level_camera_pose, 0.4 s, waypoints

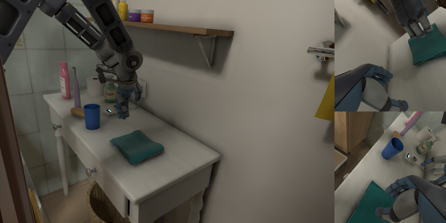R -134 313 699, 13 94 -32, -35 35 87, 36, tips 12 15 105, 18 63 105, 4 63 105, -10 63 102. L -140 308 885, 3 100 1, -96 3 30, 55, tips 13 -5 104, 17 -73 105, 4 -73 105, -10 -74 103. Camera 1200, 3 38 93, 100 -8 0
R466578425513594468465535587036t500500500i500500500m500500500r500500500 L465577471503600501404503530055t500500500i500500500m500500500r500500500

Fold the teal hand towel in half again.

R479571404503599488479513597036t500499500m500501500 L465577471503600501404503529056
